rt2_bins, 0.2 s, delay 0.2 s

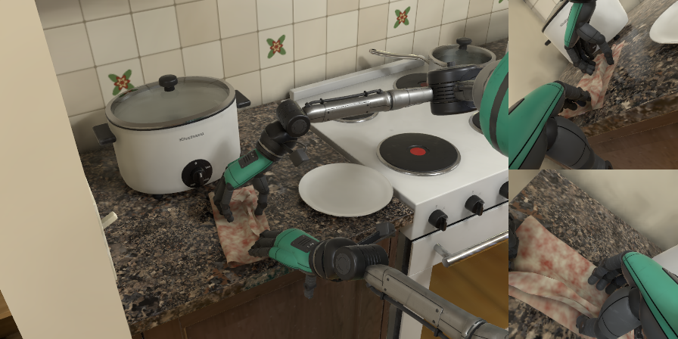R 352 -568 16, 4 -2 -100, 98 -21 4, 46, tips 15 17 124, 21 77 125, 4 77 125, -13 78 122, -28 80 110. L 345 -399 -3, 10 -38 -92, -26 88 -39, 96, tips 15 12 123, 21 -106 124, 4 -106 126, -13 -107 122, -28 -104 102. Camera 669 220 669, -34 -77 -54, -90 44 -6

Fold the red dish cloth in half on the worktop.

0 128 128 127 129 131 127 131 129 127 128 128 128 128 128 128 128 128 128 128 128 128 128 128 128 128 128 128 128 0 128 128 128 128 128 128 128 128 128 128 128 128 128 128 128
